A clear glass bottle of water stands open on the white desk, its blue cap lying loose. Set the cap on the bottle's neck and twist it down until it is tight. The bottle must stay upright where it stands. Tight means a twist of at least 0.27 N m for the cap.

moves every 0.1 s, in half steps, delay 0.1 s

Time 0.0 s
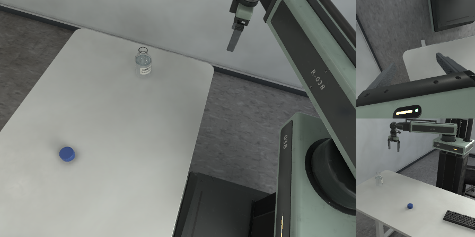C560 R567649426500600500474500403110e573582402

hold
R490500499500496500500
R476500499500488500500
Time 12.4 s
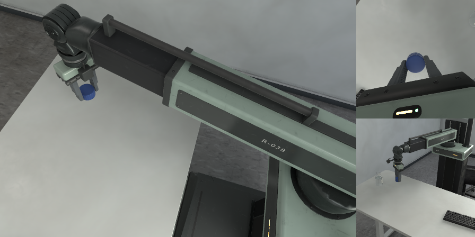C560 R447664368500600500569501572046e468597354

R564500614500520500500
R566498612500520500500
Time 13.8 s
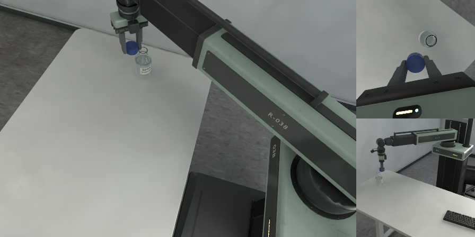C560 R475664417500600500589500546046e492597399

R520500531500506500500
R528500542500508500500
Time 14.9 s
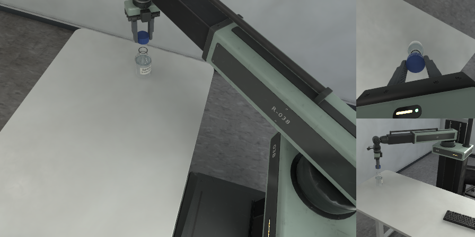C560 R484664432500600500592500538046e500597413

R500516500e500516498
R500534500e500532498
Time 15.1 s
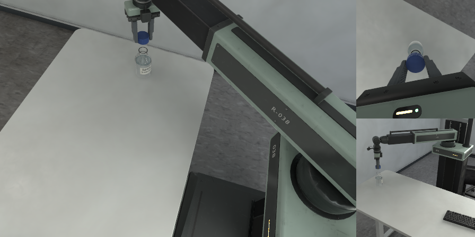C560 R484665432500600500592500538046e500598413

R500548500e500544498
R500556500e500546498
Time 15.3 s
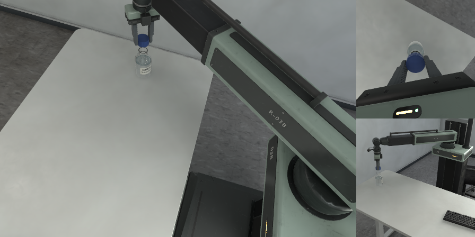C560 R484669432500600500592500538046e500600413

R500556500e500544498
R500554500e500544498
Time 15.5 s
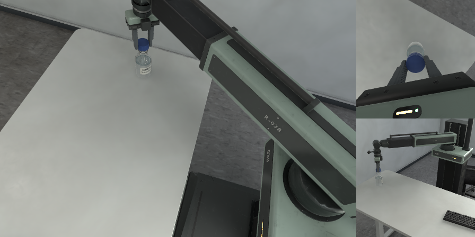C560 R484674432500600500592500538046e500605413

R500546500e500544498
R500528500e500528498
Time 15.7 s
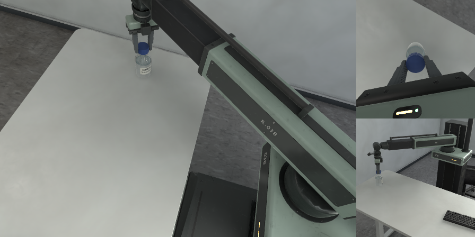C560 R484679432500600500592500538046e500610413

hold
hold
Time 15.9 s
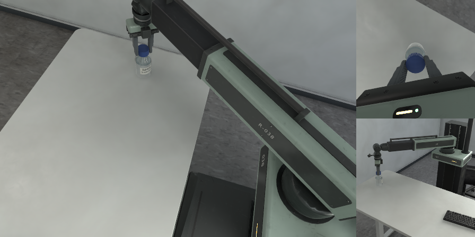C560 R484681432500600500592500538046e500614413

hold
R500500500500500500492
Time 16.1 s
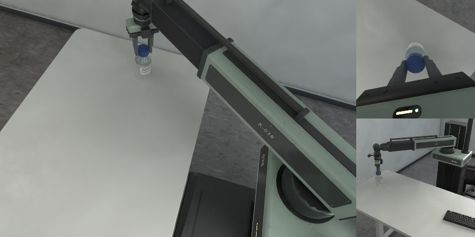C560 R484681432500600500592500538046e500614413

hold
hold
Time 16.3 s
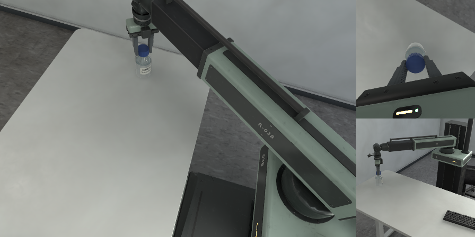C560 R484681432500600500592500538046e500614413

hold
hold
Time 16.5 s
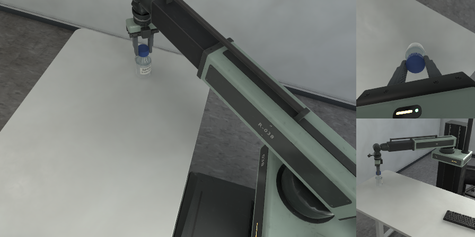C560 R484681432500600500592500538045e500614413

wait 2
R500502500
R500504500
hold
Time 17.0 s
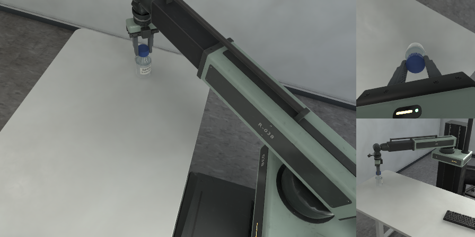C560 R484681432500600500592500538045e500614413

hold
hold
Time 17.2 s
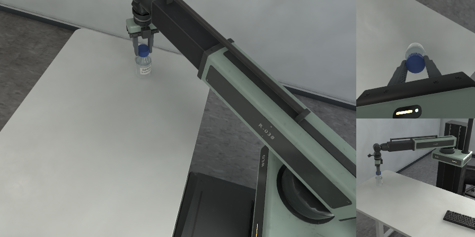C560 R484681432500600500592500538045e500614413

R498504500500544500500
R498504500500588500500
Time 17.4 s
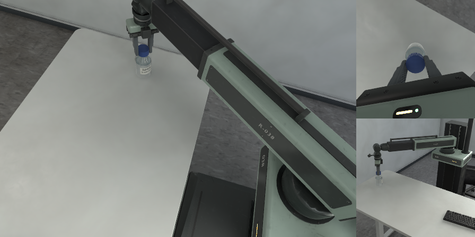C560 R484681432500600500592500538045e500614413

R498504500500604500500
R498504500500604500500
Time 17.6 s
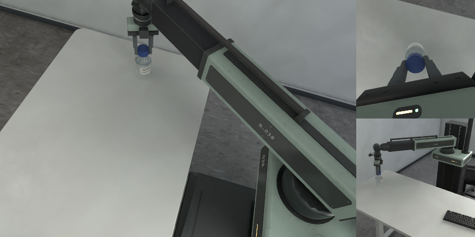C560 R484681431500600500600500508045e500614413

R498504500500604500500
R498502500500608500500
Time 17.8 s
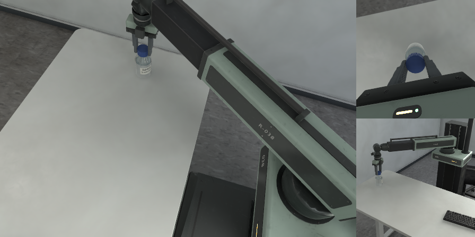C560 R484681431500600500592500461045e500615413

R498502500500608500500
R498502500500606500500
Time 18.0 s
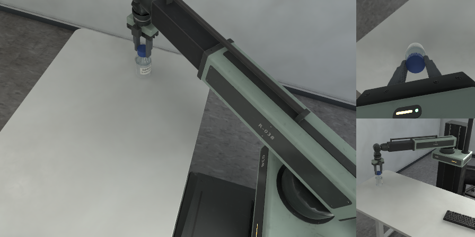C560 R484681432500600500570500428045e500614413

R500502500500606500500
R500502500498606500500
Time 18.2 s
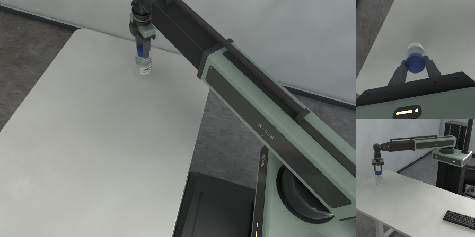C560 R484681432500600500537500407045e500614412

R500502500498606500500
R500502500500600500500
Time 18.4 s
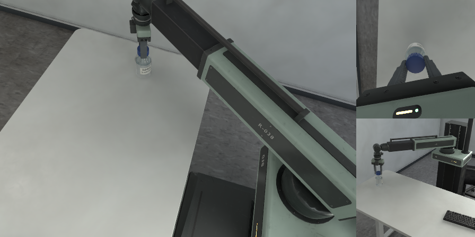C560 R484681432500600500499500400045e500615413

R500502500500562500500
R500502500498524500500
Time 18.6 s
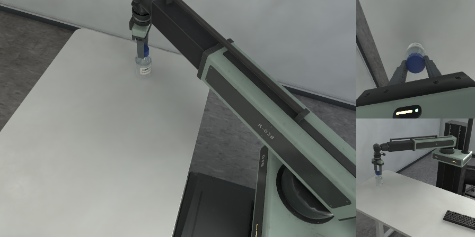C560 R484681432499600500472500404045e500615413

hold
hold
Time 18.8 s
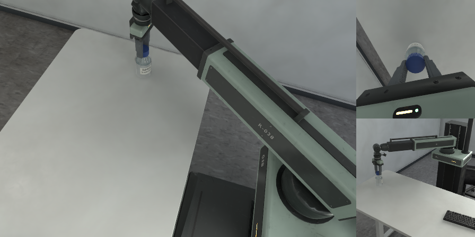C560 R484681432500600500462500407045e500615413

hold
hold
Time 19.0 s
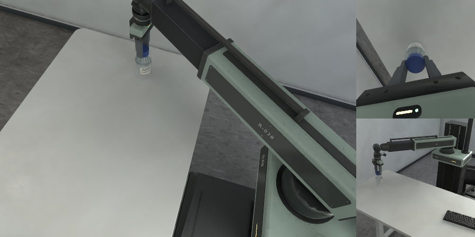C560 R484681432499600500462500407045e500615413

hold
hold
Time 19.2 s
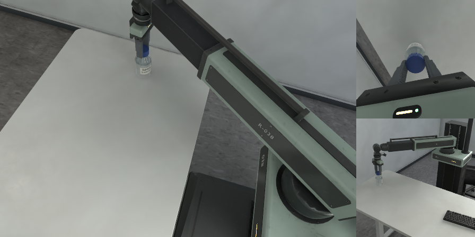C560 R484681432499600500462500407045e500615413

hold
R500504498
hold
R500506500
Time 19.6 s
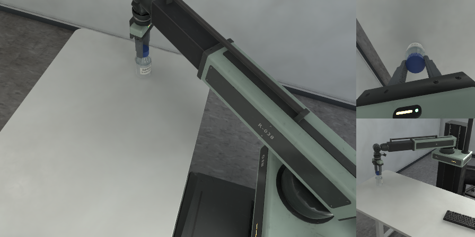C560 R484681432499600500462500407045e500615413

hold
hold
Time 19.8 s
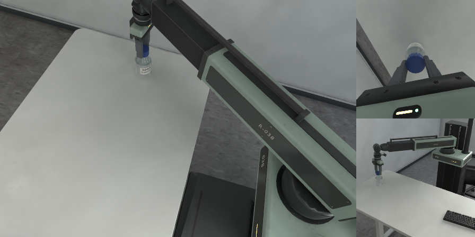C560 R484681432499600500462500407045e500615413

hold
R500506500500544498500
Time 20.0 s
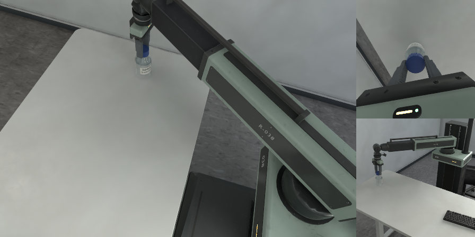C560 R484681432499600500462500407045e500615413

R500506500498588498500
R500506500498606500500
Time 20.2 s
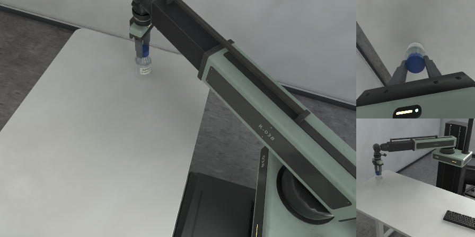C560 R484682432500600501452500412045e499615413

R500504500498606500500
R500504500498606500500
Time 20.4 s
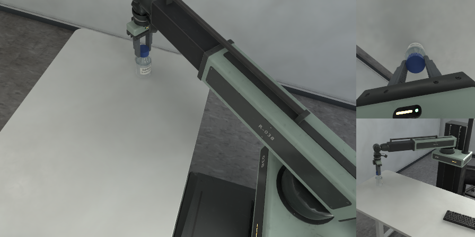C560 R484682432500600501416500445045e500615413

R500504498498606500500
R500504498500606500500
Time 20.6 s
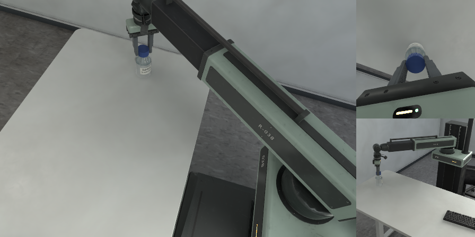C560 R484682432500600500404500472045e500615413

R500504498500606500500
R500504500498606500500
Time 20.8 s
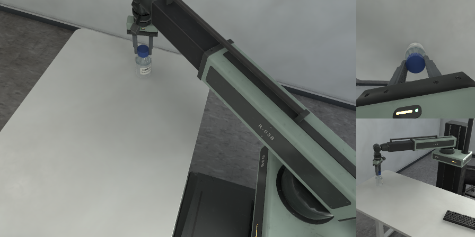C560 R484682432500600501401500510045e500615413

R500504500498608500500
R498504498500608500500
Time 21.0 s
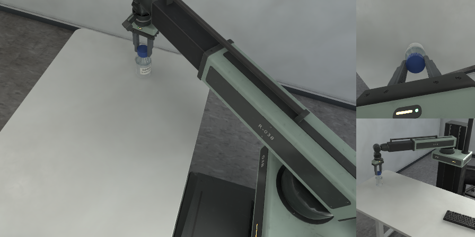C560 R484682432500600500417500555045e500615413

R498502498500600500500
R498502498500564500500
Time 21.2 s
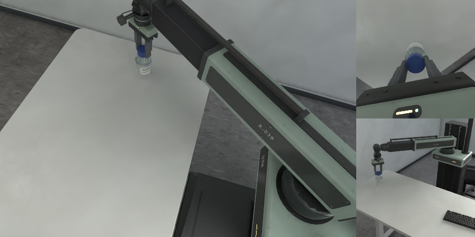C560 R484682432500600500445500583045e500615413

hold
R498502500
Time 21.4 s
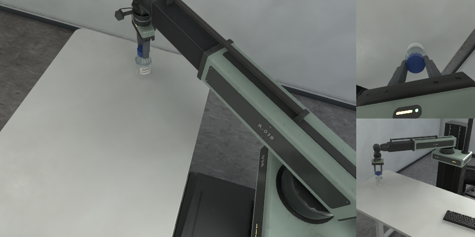C560 R484682432500600500459500591045e500615413

hold
R498502500500500500517
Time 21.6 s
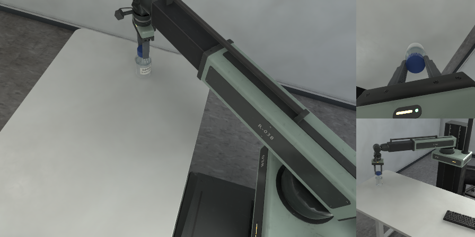C560 R484682432500600500461500592045e500615413

hold
hold
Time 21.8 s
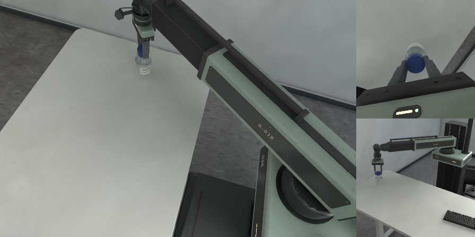C560 R484682432500600500461500592045e500615413

hold
hold
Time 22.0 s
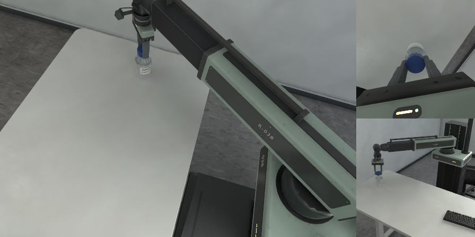C560 R484682432500600500460500592059e500615413

hold
R500500500500494500500
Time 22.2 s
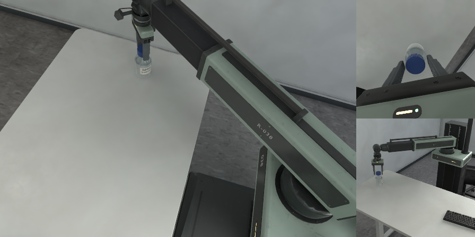C560 R484682432500600500461500592062e500615412

R500500500500462500500
R500500500500428500500
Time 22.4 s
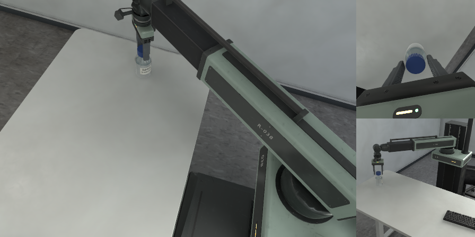C560 R484682432500600500456500590062e500615412

R500498500500410500500
R500500500500408500500
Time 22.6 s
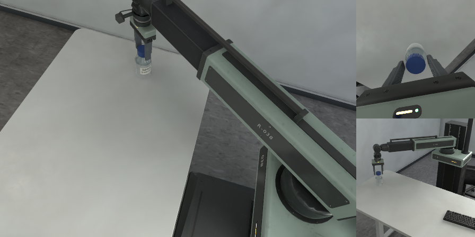C560 R484682432500600500431500572062e500615412

R500500500500408500500
R500500500498408500500
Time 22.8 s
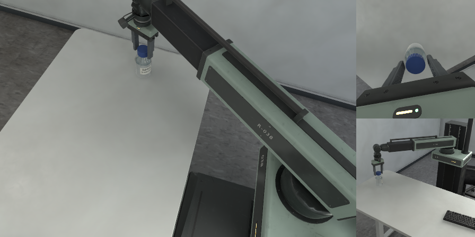C560 R484682432500600501414500552062e500615412

R500500500498408500500
R500498500500406500500
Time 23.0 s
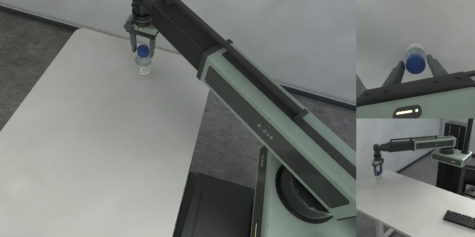C560 R484682432500600500401500511062e500615413

R500498500500408500500
R500500500500408500500
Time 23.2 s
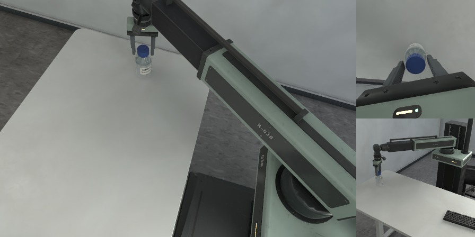C560 R484682432500600500403500477062e500615413

R500500500500406500500
R500500498500414500500
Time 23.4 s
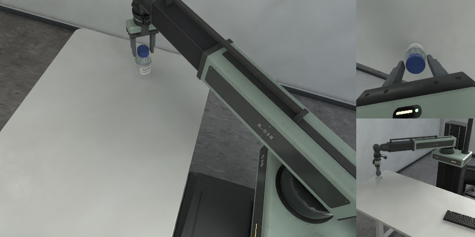C560 R484682432500600500412500453062e500615413

R500500500500444500500
hold
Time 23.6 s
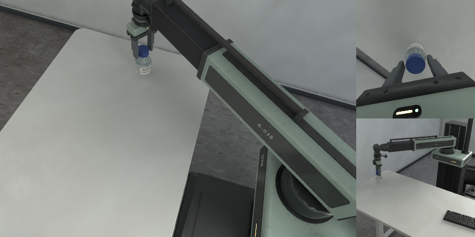C560 R484682432500600500436500423062e500615413

R500500500
hold
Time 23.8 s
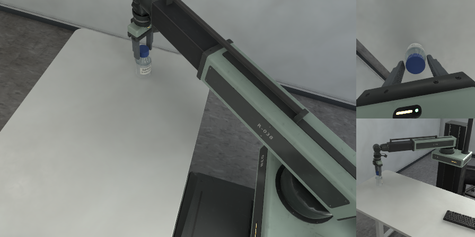C560 R484682432500600500439500421062e500615413

R500500500500500500476
hold
hold
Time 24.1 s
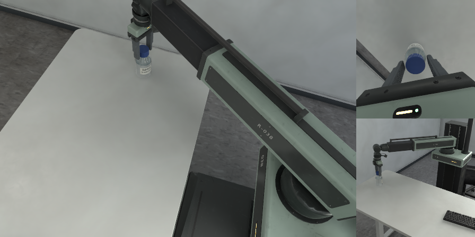C560 R484682432500600500439500421062e500615413

hold
hold
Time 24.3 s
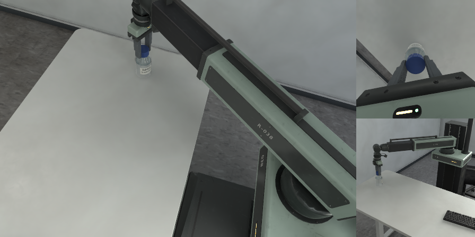C560 R484682432500600500439500421045e500615413

hold
R500500500500500500492
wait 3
R500502500
hold
hold
